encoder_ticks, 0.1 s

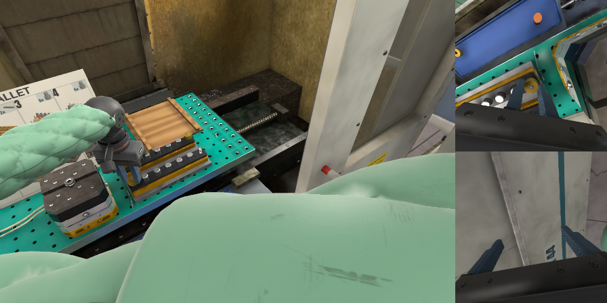R joints -28 53 -54 113 -69 -50 16, 240 -275 725, 81 8 -58, -57 -10 -81, 110. L joints 68 63 -91 107 74 -74 -169, 690 389 1017, 0 0 -100, 57 82 0, 26. Torso joints 931. Base. Camera 135 370 1568, 64 -32 -70, -49 -87 -4
1726,2646,1430,3334,1266,1474,2234,110,2825,2765,1017,3265,2891,1207,128,26,931,0,0,2048

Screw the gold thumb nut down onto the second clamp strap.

1726,2646,1430,3334,1266,1474,2234,110,2826,2766,1017,3265,2893,1206,127,41,931,0,0,2048
